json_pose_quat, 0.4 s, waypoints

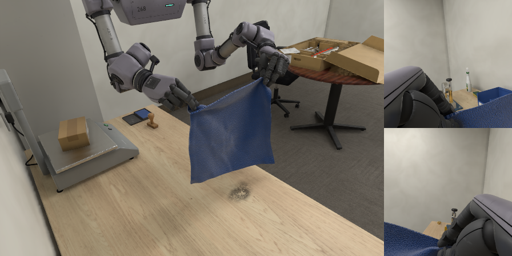R 581 -134 346, 38 60 -70, 89 -3 46, 2, tips 14 38 125, 21 52 126, 5 57 124, -12 43 56, -28 40 51. L 581 131 347, 38 -58 -72, -89 -3 -45, 0, tips 15 -37 126, 21 -51 126, 5 -49 126, -12 -43 55, -28 -40 51. Base. Camera 1147 -431 649, -77 39 -51, 49 87 -7
{"right": {"position": [0.581, -0.134, 0.346], "rotation": [0.058, -0.610, -0.692, -0.381], "gripper": 0.002, "thumb": [0.014, 0.038, 0.125], "index": [0.021, 0.052, 0.126], "middle": [0.005, 0.057, 0.124], "ring": [-0.012, 0.043, 0.056], "little": [-0.028, 0.040, 0.051]}, "left": {"position": [0.581, 0.131, 0.347], "rotation": [0.055, 0.614, -0.695, 0.370], "gripper": 0.000, "thumb": [0.015, -0.037, 0.126], "index": [0.021, -0.051, 0.126], "middle": [0.005, -0.049, 0.126], "ring": [-0.012, -0.043, 0.055], "little": [-0.028, -0.040, 0.051]}, "base": [0.000, 0.000, 0.000]}

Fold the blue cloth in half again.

{"right": {"gripper": 0.000, "thumb": [0.016, 0.053, 0.120], "index": [0.020, 0.042, 0.122], "middle": [0.005, 0.055, 0.123]}, "left": {"thumb": [0.017, -0.056, 0.119], "index": [0.020, -0.040, 0.122], "middle": [0.005, -0.043, 0.121], "ring": [-0.012, -0.042, 0.056], "little": [-0.027, -0.040, 0.051]}}
